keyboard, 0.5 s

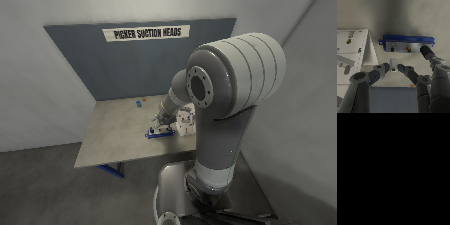R -17 681 452, -6 94 33, -99 -1 -14, 18, tips 0 -22 175, 30 99 175, 0 19 178, -30 100 175. Base. Head -7 52. Camera 818, 0 78 62, 100 0 0

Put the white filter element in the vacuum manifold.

> d6 f23 s10 q1 x15
